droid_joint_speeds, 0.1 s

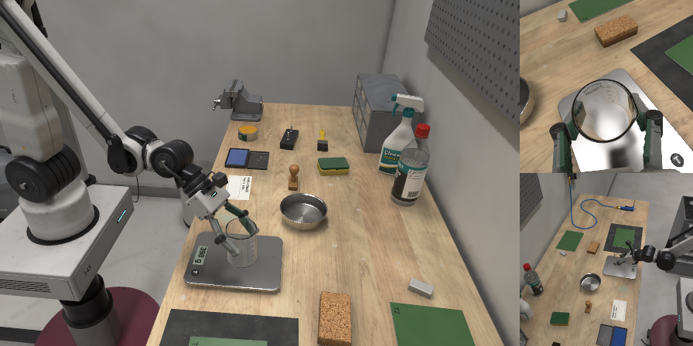R joints 10 6 145 -14 44 -161, 579 -142 958, 68 -30 -67, -40 -92 0, 67. Torso joints 244. Camera 666 -751 1558, -7 83 -56, 100 10 1

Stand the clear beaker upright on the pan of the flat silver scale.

[0.00, 0.00, 0.00, 0.00, 0.00, 0.00, 0.25, 0.000]
